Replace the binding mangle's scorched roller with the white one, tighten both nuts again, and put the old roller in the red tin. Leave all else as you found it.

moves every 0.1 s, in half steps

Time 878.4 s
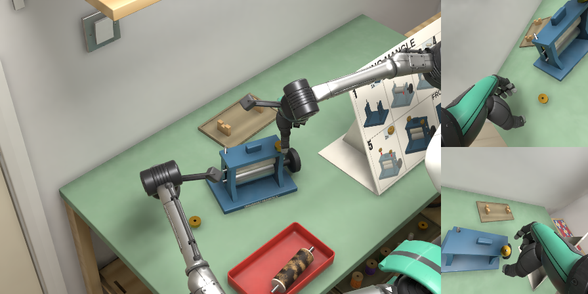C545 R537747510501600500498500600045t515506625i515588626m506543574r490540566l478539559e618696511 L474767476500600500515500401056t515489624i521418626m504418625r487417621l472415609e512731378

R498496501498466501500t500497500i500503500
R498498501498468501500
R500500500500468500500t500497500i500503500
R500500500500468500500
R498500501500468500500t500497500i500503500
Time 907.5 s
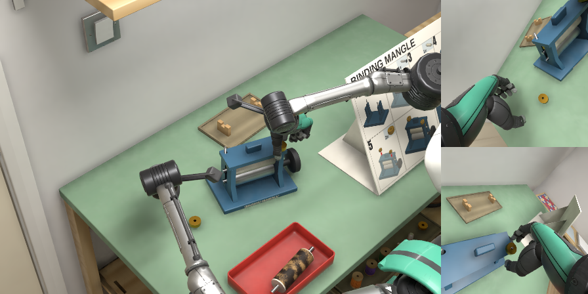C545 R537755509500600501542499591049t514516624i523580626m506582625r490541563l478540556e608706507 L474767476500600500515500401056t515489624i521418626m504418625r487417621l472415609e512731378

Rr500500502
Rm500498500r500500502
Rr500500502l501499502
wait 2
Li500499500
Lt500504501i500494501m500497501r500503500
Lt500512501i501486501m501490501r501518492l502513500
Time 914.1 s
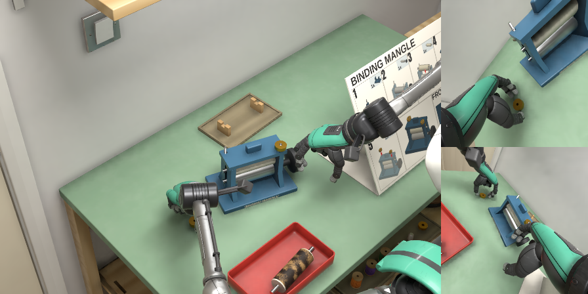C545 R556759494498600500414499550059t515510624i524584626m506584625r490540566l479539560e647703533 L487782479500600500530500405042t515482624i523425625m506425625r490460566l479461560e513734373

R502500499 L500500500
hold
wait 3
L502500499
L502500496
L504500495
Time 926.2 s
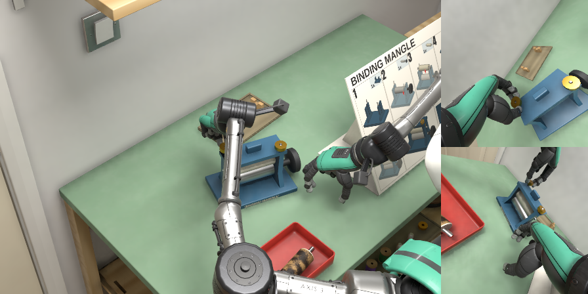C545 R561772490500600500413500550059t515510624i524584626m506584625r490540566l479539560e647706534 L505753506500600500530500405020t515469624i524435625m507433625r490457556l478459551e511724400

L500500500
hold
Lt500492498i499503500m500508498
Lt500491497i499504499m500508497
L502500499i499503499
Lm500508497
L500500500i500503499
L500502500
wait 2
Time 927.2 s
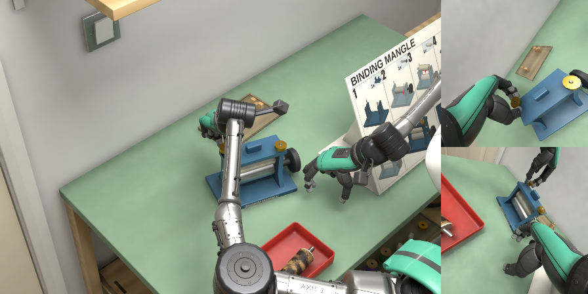C545 R562772490500600500413500550059t515510624i524584626m506584625r490540566l479539560e647706534 L505753506500600500530500405020t516469624i523435625m506434625r490457556l478459551e511725400

L500502500t501489497i499504499
Lt501487497m499509497
Lt501486496i499505499
hold
Lt501489497i500504499m500507497
Lt500496499i500501499m500502499
Lt500501500i500499500m500499500
Lt500501500i500498500m500499500
L500502500t500502500i500498500m500498500
Lt500502500i500497500m500498500
Lt500506500i500496500m500495500r500501501l500501501
Lt500506500i500496500m500497500r500501502l501502503
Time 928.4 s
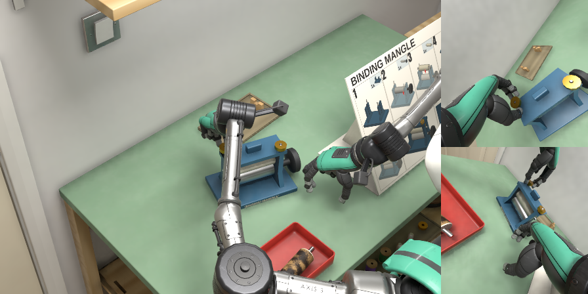C545 R562772490500600500413500550059t515510624i524584626m506584625r490540566l479539560e647706534 L505754506500600500530500405028t515473624i524431625m506430625r490458556l478459551e511725400

Lr500500505l501502505
Lm500499500r500501504
Lt500503501i500497501m500497501r500501507
L500496500r500501505l500500502
L502492499t500504500i500497500m500497500r500501504
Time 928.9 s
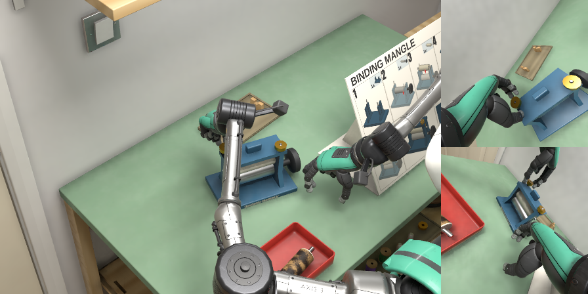C545 R562772490500600500413500550059t515510624i524584626m506584625r490540566l479539560e647706534 L505754506500600500530500405039t515480625i524426626m506426625r490459564l479461556e511725400

L502486499t500506500i500494500m500495500l500500502
L502484499t500502500i500499500m500499500r500500501
L500482500t500505500i500495500m500495500l500500502
L500482500t500502500i500498500m500498500e502486503
L500484500t500507500i500493500m500492500
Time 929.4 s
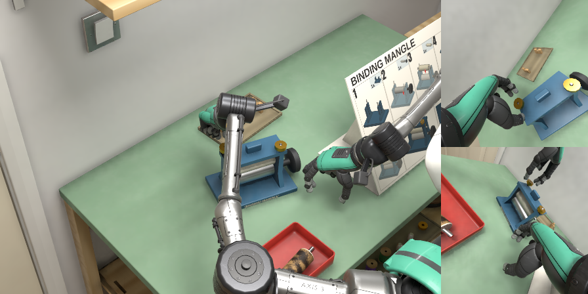C545 R562772490500600500413500550059t515510624i524584626m506584625r490540566l479539560e647706534 L505750506500600500530500405050t515485624i524421626m506421625r490460566l478461559e512723401

L500486500t500502500i500499500m500498500
L502492499t500506500i500494500m500494500
Lt500510500i500490500m500491500l501500500
Lt500512500i500488500m500489500
L500498500
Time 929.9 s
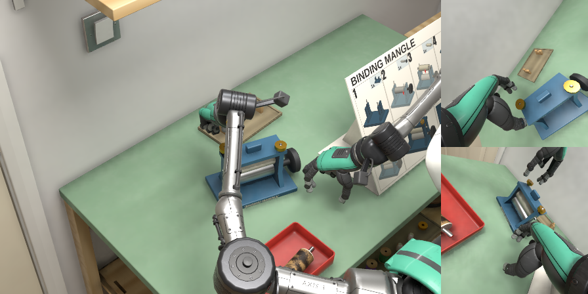C545 R562772490500600500413500550059t515510624i524584626m506584625r490540566l479539560e647706534 L505748506500600500530500405069t515495625i524411626m506411626r490460566l479461559e512722401

hold
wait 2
Lm500501500
Lt500503500i498496500m499513497
Lt500507499i495492499m499536483
Lt500509499i492491498m500546460
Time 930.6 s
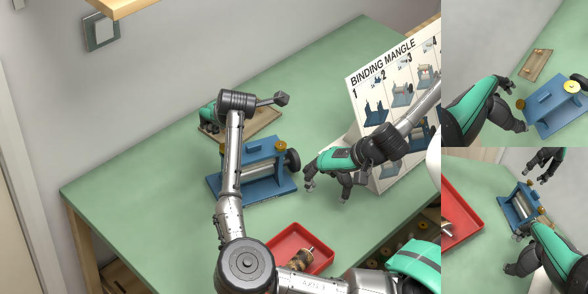C545 R562772490500600500413500550059t515510624i524584626m506584625r490540566l479539560e647706534 L505748506500600500530500405077t515504624i522401625m505424620r490460566l479461559e512722401

Lt500508499i493493498m501532456
Li496496499m501513473
Li499499500
Lm500501495
hold
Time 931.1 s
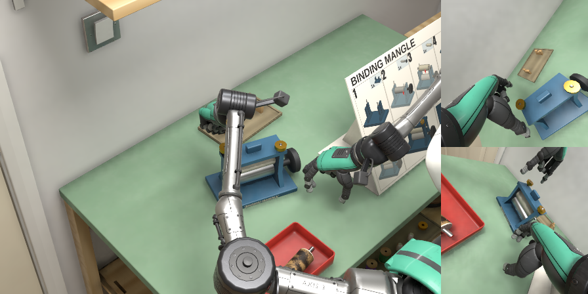C545 R562772490500600500413500550059t515510624i524584626m506584625r490540566l479539560e647706534 L505748506500600500530500405072t515512623i515394624m506456578r490460566l479461559e512722401

Lt500491501i500505501
Lt500489502i500510502
Lt500487501i500512501
Lt500495501i500507501
Lt501475500i501525501m500500497r500500498l500500499
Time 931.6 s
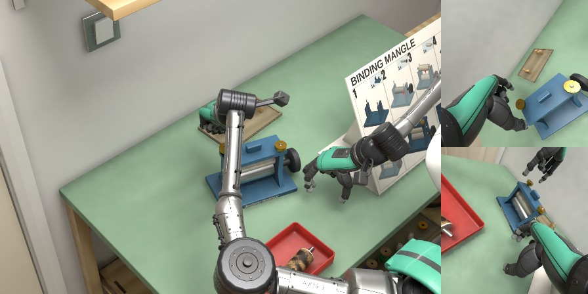C545 R562772490500600500413500550059t515510624i524584626m506584625r490540566l479539560e647706534 L505748506500600500530500405052t515499625i515407626m506457575r490460566l479461559e512722401

Lt500499500i500503500m500500499r500501500l500500501
Lt500502499i500498499r500500501l500500501
Lm500500502r500500501
L500500500t500497499i500503499m500500501
L501502502t500491500i500510500
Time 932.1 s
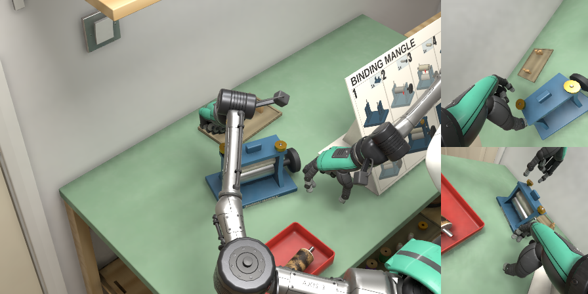C545 R562772490500600500413500550059t515510624i524584626m506584625r490540566l479539560e647706534 L505748506500600500530500405045t515495625i515412626m506457574r490460566l479461560e512722401

L499504503t501486499i501514499m500500499r500500499l500500499
L499506503t499500500i500501500m501500500r500500499
L498508501t500499500i500502500m501500500r500499500
L500508500t499498500i499504500m500500501r500500501
L500510500t500491500i500505500l500500501
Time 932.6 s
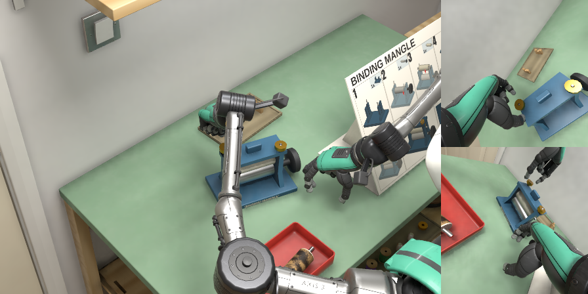C545 R562772490500600500413500550059t515510624i524584626m506584625r490540566l479539560e647706534 L504750507500600500530500405032t515486625i515423625m507457574r490460566l479461559e512722401

L500512500t500495500i500505500
L499512498t500496500i500504500
L501510497t500494499i500506499m500500499r500500499l500500499
L502508499t502475493i503524493m500500497r500500497l501500498
L502506499t500495499i500505499m500500499r500500499l501500500
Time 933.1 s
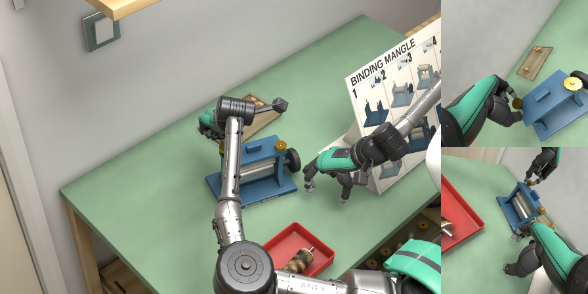C545 R562772490500600500413500550059t515510624i524584626m506584625r490540566l479539560e647706534 L504753507500600500530500405012t515472623i516434624m506457573r490460565l479461559e512724401

L500504500t500506501i499494501m500500501r500500501
L500504500t499507502i499492502l500500501
hold
Li500499500
Lt500499500
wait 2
Lt500495499i500502500
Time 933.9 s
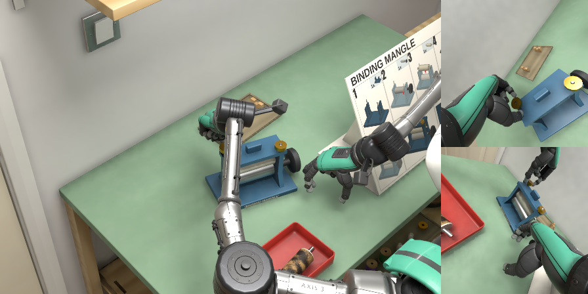C545 R562772490500600500413500550059t515510624i524584626m506584625r490540566l479539560e647706534 L504753507500600500530500405020t515477625i515429625m506457574r490460566l479461560e512724401

Lt500494500i500504501
Li500504500
Lt500496500i500505500
Lt500501500i500506500
Li500505500
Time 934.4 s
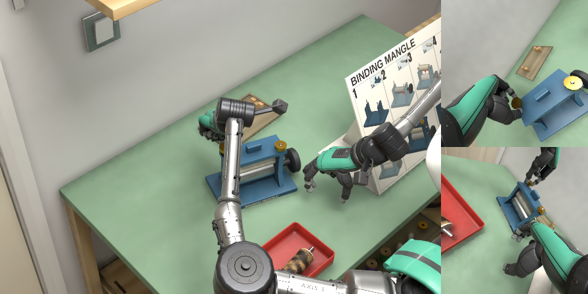C545 R562772490500600500413500550059t515510624i524584626m506584625r490540566l479539560e647706534 L504753507500600500530500405013t515474625i515434626m506457574r490460566l479461560e512724401

Lt500496499i500502499
Lt501491498i501506498m500500498r500500498l500500499
Lt501488497i501509497m500500497r500500497l500500497
Lm500500497r500500497l501500497
Li501510498m500500497r500500497
Lm500500497r500500497l501499498
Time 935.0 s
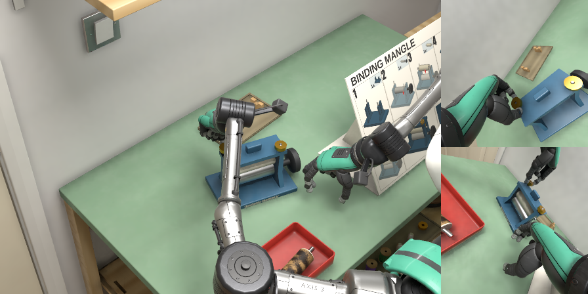C545 R562772490500600500413500550059t515510624i524584626m506584625r490540566l479539560e647706534 L504753507500600500530500405011t515472624i515435625m506456571r490460563l479461557e512724401

Lm500500497r500500497l500500498
Lm500500497r500500497l500500498
Lm500500497r500500497l500500498
hold
Lm500500497r500499498l500499498
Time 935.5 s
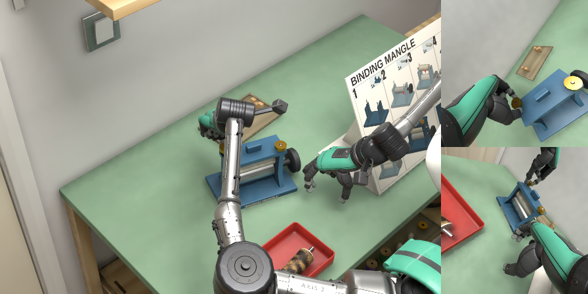C545 R562772490500600500413500550059t515510624i524584626m506584625r490540566l479539560e647706534 L504753507500600500530500405011t515472624i515435626m507456566r490460558l479460553e512724401

hold
hold
Lt500490498i502510497m500499498r499499499l500499499
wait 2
Lt501491498i501509498m500500501r500500501l500500501
Lt500501500i500498500m500501502r500501502l500501502
Lt500505500i500495500m500501503r500501503
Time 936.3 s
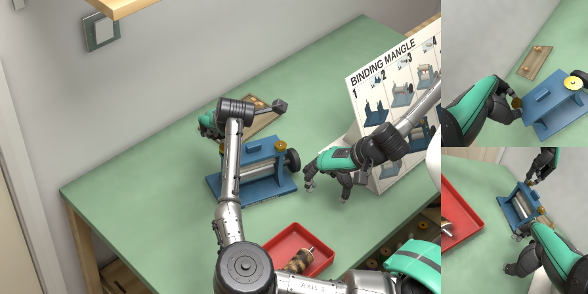C545 R562772490500600500413500550059t515510624i524584626m506584625r490540566l479539560e647706534 L504753507500600500530500405012t515472625i515435626m507456564r490459558l478459552e512724401

Lm500500503l501501502
Lt501503500i499498500m500500503r500500502
Lt502501500i499499500r500500502l501500502
Lm500500502
Lt501497500i500503500
Lt500491499i501509499r500500501l500500501
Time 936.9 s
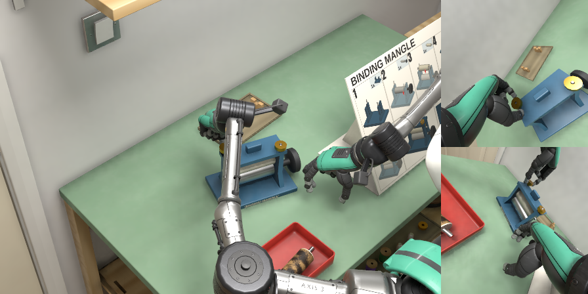C545 R562772490500600500413500550059t515510624i524584626m506584625r490540566l479539560e647706534 L504753507500600500530500405018t517476624i515431626m507456568r490460561l479460556e512724401

Lt500486498i502514498m500500501
Lt497487497i502514497r500500501
Lm500500501
Lt497488497i503512497r500500501
Lt496488497i504513496
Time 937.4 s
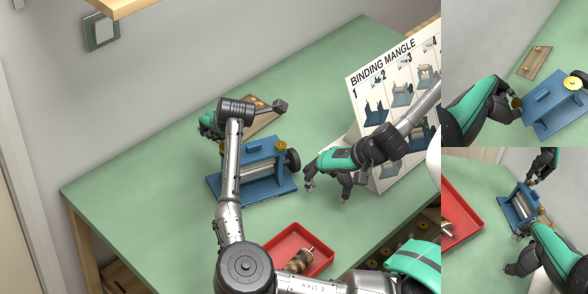C545 R562772490500600500413500550059t515510624i524584626m506584625r490540566l479539560e647706534 L504753507500600500530500405011t515472624i516436626m507456569r490460563l479460556e512724401

Lt496487497i505513496m500500501
Lt496486497i504514496
Lt497484498i504514497l500500501
Lt498484498i502514497
Lt500484498i500514496
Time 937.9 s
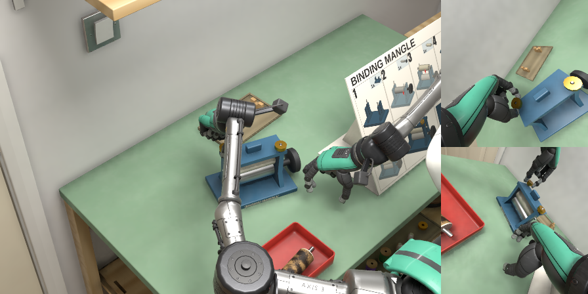C545 R562771490499600500413500550059t515510624i524584626m506584625r490540566l479539560e647706534 L504753507500600500530500405006t505468625i526440626m507456570r490460563l479460557e512724401

Lt496497500i503502500
Lt496500500i504500500
Lt495501500i504498500
Lt498503499i501496499
Lt506507500i495493500
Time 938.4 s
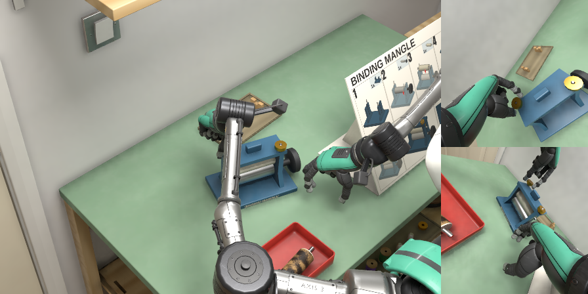C545 R562772490500600500413500550059t515510624i524584626m506584625r490540566l479539560e647706534 L504753507500600500530500405006t498468625i531439626m507456570r490460563l478460557e512724401

Lt514508500i488492500
Lt517507500i485494500
Lt512502499i489499499
Lt506495499i496506499
Lt501488498i500512498
